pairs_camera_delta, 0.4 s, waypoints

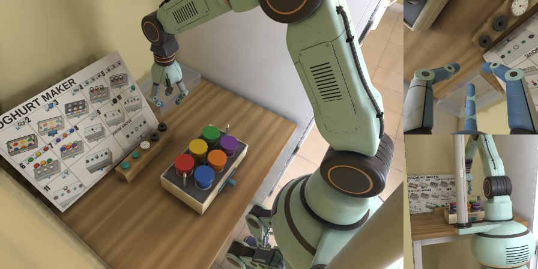R -110 -119 812, -3 62 78, -95 -26 17, 45, tips 0 -30 147, 26 15 147, -27 15 147. Base. Camera 1527, 4 -63 -78

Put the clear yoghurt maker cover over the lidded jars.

position x=-14 y=-69 z=+79 rotation rx=+0.9 ry=-15.7 rz=-18.9 grip=-13 thumb thumb_x=+0 thumb_y=+4 thumb_z=-1 index index_x=-5 index_y=-3 index_z=-2 middle middle_x=+6 middle_y=-3 middle_z=-2 | base forward=+0 left=+0 turn_left=+0.0
